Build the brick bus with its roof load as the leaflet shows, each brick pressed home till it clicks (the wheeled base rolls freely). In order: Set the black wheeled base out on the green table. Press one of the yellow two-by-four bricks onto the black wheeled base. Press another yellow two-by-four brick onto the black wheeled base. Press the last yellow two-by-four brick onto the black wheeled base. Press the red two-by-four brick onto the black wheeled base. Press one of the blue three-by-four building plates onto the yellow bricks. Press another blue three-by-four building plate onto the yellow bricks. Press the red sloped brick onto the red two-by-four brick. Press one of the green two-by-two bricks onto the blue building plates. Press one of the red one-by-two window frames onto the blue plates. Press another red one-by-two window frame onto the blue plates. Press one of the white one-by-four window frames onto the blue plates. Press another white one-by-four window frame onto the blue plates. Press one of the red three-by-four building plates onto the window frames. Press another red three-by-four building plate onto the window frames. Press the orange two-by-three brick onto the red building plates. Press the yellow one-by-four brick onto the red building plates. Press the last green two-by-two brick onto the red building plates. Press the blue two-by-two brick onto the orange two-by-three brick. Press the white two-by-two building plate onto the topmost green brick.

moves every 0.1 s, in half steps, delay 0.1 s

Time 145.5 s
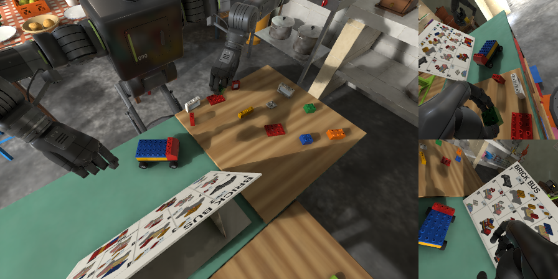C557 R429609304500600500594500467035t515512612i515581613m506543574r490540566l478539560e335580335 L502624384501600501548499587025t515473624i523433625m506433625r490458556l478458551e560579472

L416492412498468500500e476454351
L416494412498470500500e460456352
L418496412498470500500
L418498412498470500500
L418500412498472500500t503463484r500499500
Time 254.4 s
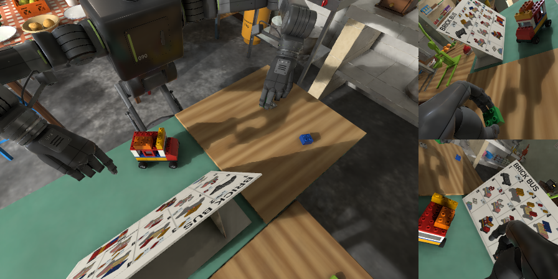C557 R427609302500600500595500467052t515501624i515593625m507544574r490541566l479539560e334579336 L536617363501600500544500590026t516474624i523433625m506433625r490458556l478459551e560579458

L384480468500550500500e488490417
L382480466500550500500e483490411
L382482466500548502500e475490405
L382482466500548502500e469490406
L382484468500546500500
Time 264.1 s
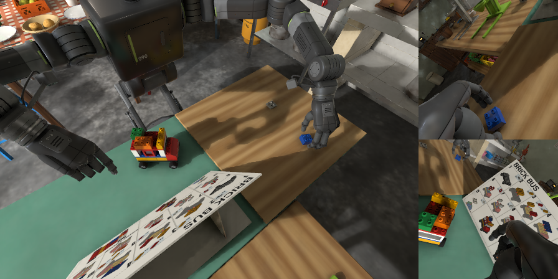C557 R428609302500600500595500467052t515501624i515593625m507544574r490541566l479539560e334579336 L579641344500600500483500599051t515487624i523420625m506420625r490460566l479461560e558581443

hold
hold
hold
L498498502498498502500t500494500i500505500m500506500
Lt500489500i500511500m500511500
L500500502t500488500i501512500m500512500
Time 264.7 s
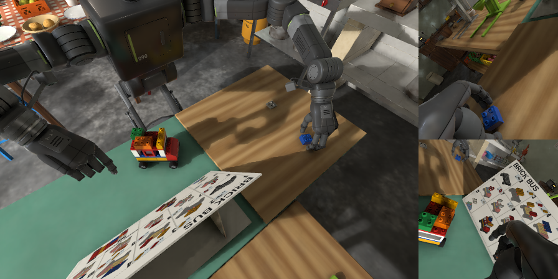C557 R428609302500600500595500467052t515501624i515593625m507544574r490541566l479539560e334579336 L579643344500600500483500598046t515484624i523423625m506423625r490460566l479461560e558582443

Lt500489500i500512500m500512500
Lt500490500i500511500m500511500
Lt500496499i499503499m500503499
Lt502480494i499508497m499508496r500500497l500499498
L500498504t504465486i498514494m499513492l501500497
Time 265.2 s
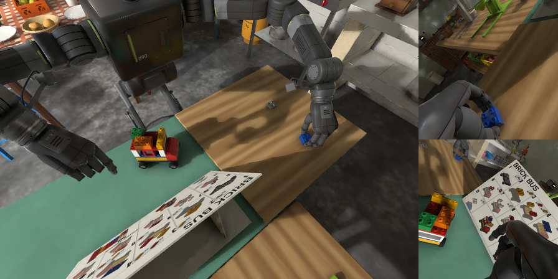C557 R427609302500600500595500467052t515501624i515593625m507544574r490541566l479539560e334579336 L579643344499600499482500598028t515477625i524434626m507434627r490460566l479461560e558582443

L500492502t504462484i498517494m499516492
L498478502t504462484i497521493m499519492r500500497l501500497
L494462502m499520492
L480450499r500500497l500500497
L456442496500502500500r500500497l500500498
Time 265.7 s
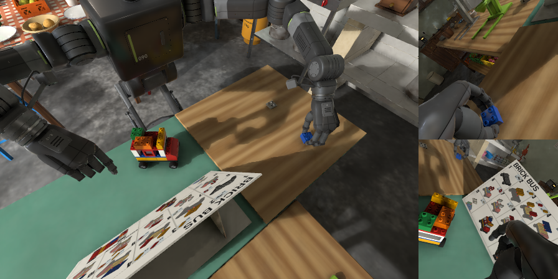C557 R428609302500600500595500467052t515501624i515593625m507544574r490541566l479539560e334579336 L578638344499600499482500598025t515474624i523433625m505434625r491460562l479461555e558580444

L428440490
L405444487500504500500r499499497l500499498e490452495
L391452484e489456489
L385458484500504500500e487462483
L383466486502506500500r500499498l500499499e483464475
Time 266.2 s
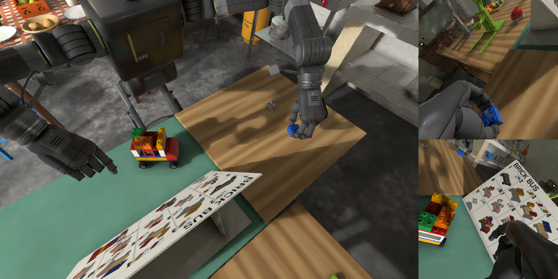C557 R427609302500600500595500467052t515501624i515593625m507544574r490541566l479539560e334580336 L557625341500600499485501599025t515474624i523434625m505434625r490459558l479460552e556569443

L383466484500506500500e479460471
L381472484500506500500e478466465
L381472484e474466461
L381474484500506502500t503462484r500498499l500499499e468464454
L381478484500506502500
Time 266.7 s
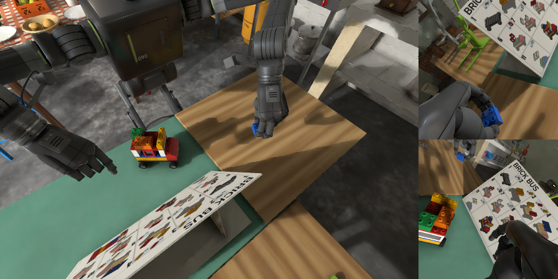C557 R427609302500600500595500467052t515501624i515593625m507544574r490541566l479539560e334579336 L526617336500600499489501599025t515474624i523434625m505434625r490458556l478459551e549559434

L381478484500506500500
L383482486500506500500
L381482484500506502500e451472443
L381484484500506502500e443472441
L381484484e437470443
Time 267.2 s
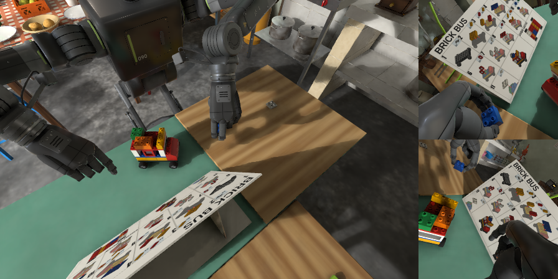C557 R427609302500600500595500467052t515501624i515593625m507544574r490541566l479539560e334579336 L494613331500600500495500600025t515474624i523434625m505434625r490457556l478458551e537552419

L381488486500504500500
L383490486498504500500
L387494486498504500500
L399496487e428490452
L410498489500502500500e436496459
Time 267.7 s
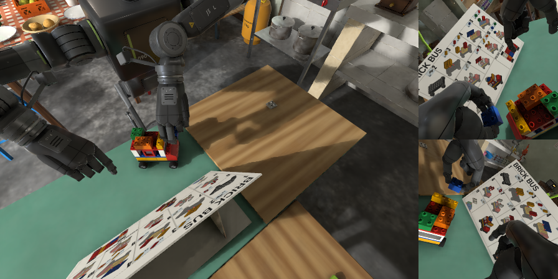C557 R427609302500600500595500467052t515501624i515593625m507544574r490541566l479539560e334579336 L464611327500600500498500600025t515474624i523434625m505434625r490457556l478458551e519548405

L432502492e456516462
L452502496e474530465
L472504499e491528478
L488500501
hold
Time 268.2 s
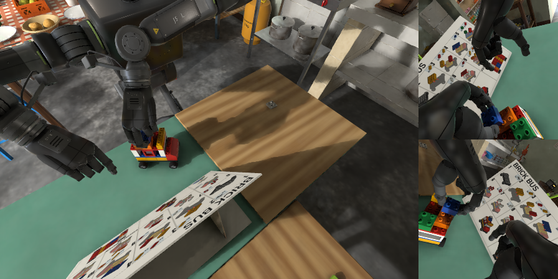C557 R427609302500600500595500467052t515501624i515593625m507544574r490541566l479539560e335579336 L450612325500600500499500600025t515474624i523434625m505434625r490457556l478458551e513552398

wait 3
L502498502
hold
hold
L502498504
hold
hold
L500500504500502502500
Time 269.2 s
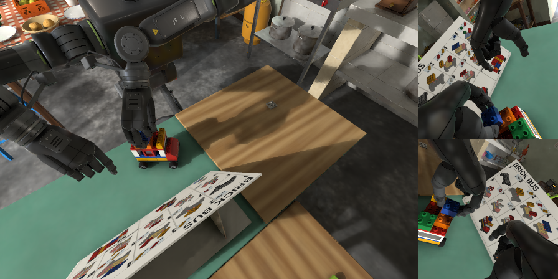C557 R427609302500600500595500467052t515501624i515593625m507544574r490541566l479539560e334579336 L450612325500600500499500600025t515474624i523434625m505434625r490457556l478458551e513552398

L500502506500504504500e514520497
L500504506500504504500t502462483m500519492e514528493
L502508504e509526490
L500506502e504520492
L500504504e503522490
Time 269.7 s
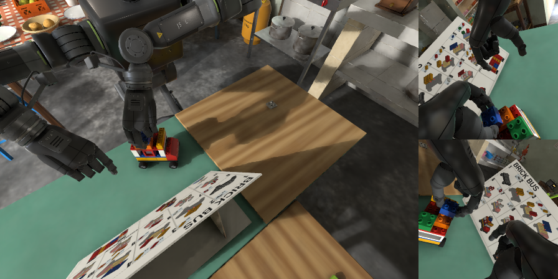C557 R428609302500600500595500467052t515501624i515593625m507544574r490541566l479539560e334579336 L450613325498600500501500600025t513474624i523434625m506433626r490457556l478458551e516557397

L500506504e503524490
L500508502t506463484i498519493m499520491e504524492
L500516502e502522492
L502522502502500500500e498516492
L502524504e494506494
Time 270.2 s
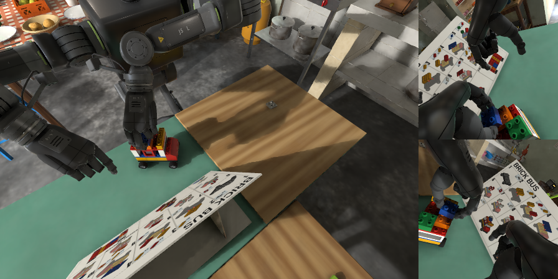C557 R427609302500600500595500467052t515501624i515593625m507544574r490541566l479539560e334579336 L450614325497600499501501600025t512474624i523435625m506434625r490457556l478458551e517562396

L502522504e498508496
L502514504e498508496
L502508504e496500498
L502508504e498502498
Le496500498
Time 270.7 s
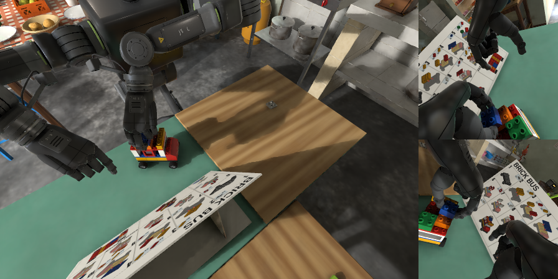C557 R427609302500600500595500467052t515501624i515593625m507544574r490541566l479539560e334579336 L450615325498600500501500600025t512474624i523435625m506434625r490457556l478458551e517561396

hold
hold
hold
L502502504
L502498504
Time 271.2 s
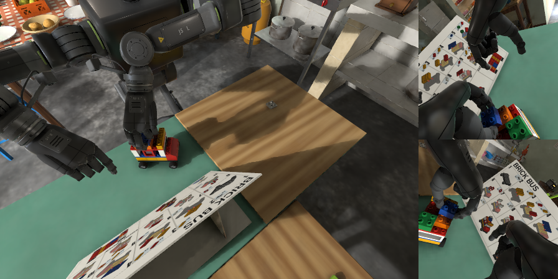C557 R427609302500600500595500467052t515501624i515593625m507544574r490541566l479539560e334579336 L450614325498600500501500600025t512474624i523435625m506434625r490457556l478458551e517561396

L500494504
L500490504500498500500
L498488504498488498500
L498488502496480496500
hold
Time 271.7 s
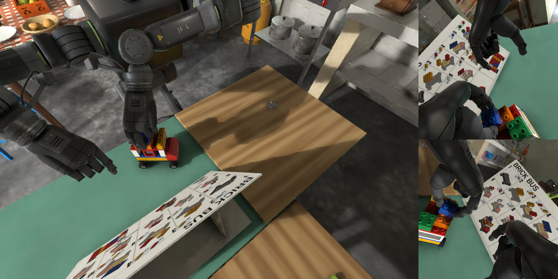C557 R428609302500600500595500467052t515501624i515593625m507544574r490541566l479539560e334579336 L450613326499600500496500600025t512474624i523435625m506434625r490457556l478458551e515559396

L500496502
L500498504500498500500
hold
L500498502500500500500
hold
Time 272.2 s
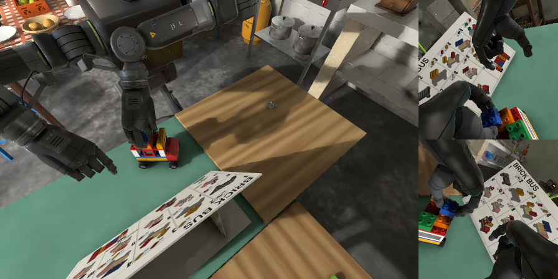C557 R428609302500600500595500467052t515501624i515593625m507544574r490541566l479539560e335579336 L450612325500600499491501600025t512474624i523435625m506434625r490457556l478458551e514558396

L500500504
L502502504
L502508504
L502508502
L500504502
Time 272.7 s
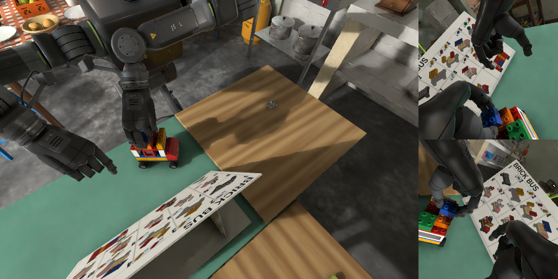C557 R427609302500600500595500467052t515501624i515593625m507544574r490541566l479539560e334579336 L450614326500600499491501600025t512474624i523435625m506434625r490457556l478458551e514559395

L500500502
L500502504
hold
L502504502e502516494
L502510502502500500500e503526490
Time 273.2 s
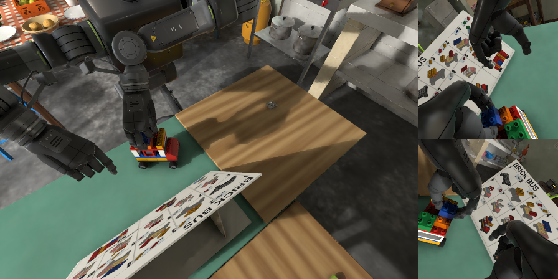C557 R427609302500600500595500467052t515501624i515593625m507544574r490541566l479539560e334579336 L450615325500600499491501600025t512474624i523435625m506434625r490457556l478458551e514559395

L500518502e503528488
L500522504e500522492
Le502514496
L502512504
L502504502
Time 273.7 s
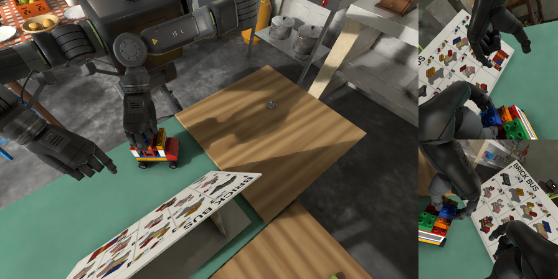C557 R427609302500600500595500468052t515501624i515593625m507544574r490541566l479539560e334579336 L449616325499600499491501600025t512474624i523435625m506434625r490457556l478458551e515563394

L502500504
L500500504500500500500
hold
hold
hold
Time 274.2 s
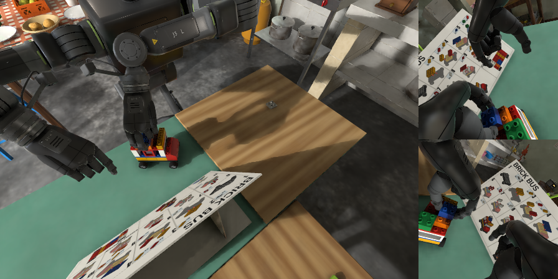C557 R427609302500600500595500467052t515501624i515593625m507544574r490541566l479539560e334579336 L450615325499600499491501600025t512475624i523435625m506434625r490457556l478458551e515563394

L500498504t505470490i498514496m500515494
Lt501489498i499505499m500505499
L500496504t500501500i500499500m499500500
Lt500501500m499499500
Lt500501500i500498500m500498500
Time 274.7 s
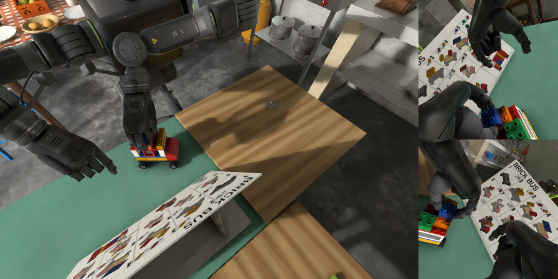C557 R427609302500600500595500467052t515501624i515593625m507544574r490541566l479539560e334579336 L450615325500600499491501600028t512476624i523434625m506432626r490457556l478458551e515563394

L502494502t500502500i500498500m500498500
L502484502t501505500i500495500m500495500r500501501l500501501
L502472502t502508500i500490500m500491500r500501502
L500466504t502505500i500493500m500494500r500502506l501502505
L500466504t502502500r500501504l501501504
